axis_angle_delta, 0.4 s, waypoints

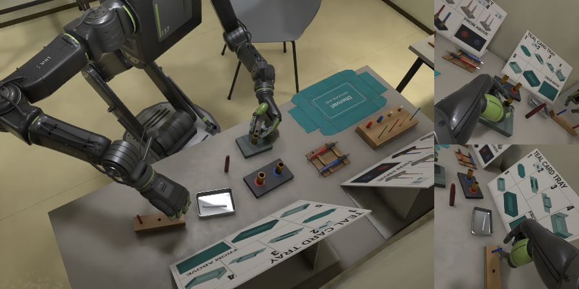R 451 -426 844, 0 0 -100, 96 26 0, 8, tips 15 30 124, 16 63 125, 6 43 74, -10 40 66, -21 39 59. L 483 -78 808, 1 -95 -31, -100 0 -1, 7, tips 15 -31 124, 15 -62 126, 6 -44 74, -10 -40 66, -21 -39 59. Base. Camera 714 -633 1640, -31 45 -84, 80 60 3

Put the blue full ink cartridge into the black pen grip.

right position: -0.1 -0.1 -1.6; gripper: 0.2; thumb: 0.0 0.6 -0.1; index: 0.0 -0.5 -0.1; middle: 0.0 0.0 -0.1; ring: 0.0 0.0 -0.2; little: 0.0 0.0 -0.1
left position: 0.0 0.0 0.0; rotation: -0.98 0.18 -0.06 0.1; thumb: 0.0 0.0 0.0; index: 0.0 0.1 0.0; middle: 0.0 0.1 0.0; ring: 0.0 0.0 0.0; little: 0.0 0.0 0.0
base: 0.0 0.0 0.0
